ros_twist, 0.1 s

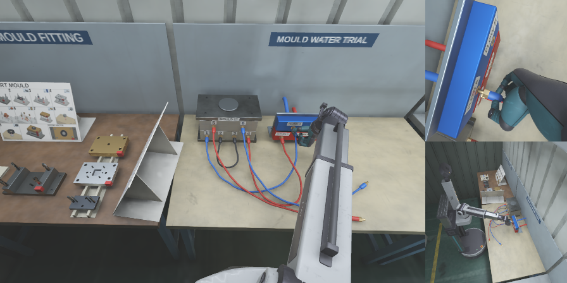R 716 -192 108, 43 73 -53, -5 -57 -82, 0, tips 16 35 105, 19 60 104, 7 33 70, -8 29 64, -17 31 56. Base. Camera 33 172 823, 66 1 -75, 2 -100 0

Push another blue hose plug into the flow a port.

twist: {linear: {x: 0.019, y: -0.003, z: 0.000}, angular: {x: 0.00, y: 0.00, z: 0.00}}
gripper: {position: 0.000}
thumb: {thumb_x: 0.000, thumb_y: 0.000, thumb_z: 0.000}
index: {index_x: 0.000, index_y: 0.000, index_z: 0.000}
middle: {middle_x: 0.000, middle_y: 0.000, middle_z: 0.000}
ring: {ring_x: 0.000, ring_y: 0.000, ring_z: 0.000}
little: {little_x: 0.000, little_y: 0.000, little_z: 0.000}
cmd_vel: {linear: {x: 0.000, y: 0.000}, angular: {z: 0.00}}
